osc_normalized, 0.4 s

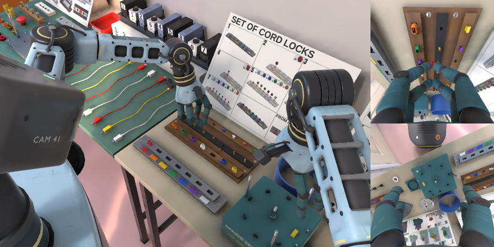R 471 56 249, 0 0 -100, 0 100 0, 112, tips 19 -66 131, 19 66 131, -19 66 131, -19 -66 131. L 452 421 70, 13 -31 -94, 93 37 1, 1, tips 18 8 131, 19 -9 131, -19 -5 130, -19 7 130. Base. Camera 158 -196 791, 26 63 -73, 92 -40 -2

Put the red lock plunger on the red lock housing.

[0.000, 0.000, 0.000, 0.000, 0.000, 0.000, -1.00, 0.000, 0.000, 0.000, 0.000, 0.000, 0.000, 0.000, 0.000, 0.000, 0.000, 0.000, 0.000, -0.504, 0.001, 0.002, 0.000, 0.000, 0.000, 1.00, 0.000, -0.009, -0.003, 0.000, 0.014, -0.005, 0.000, 0.009, -0.004, 0.000, -0.007, -0.005, 0.000, 0.000, 0.000]
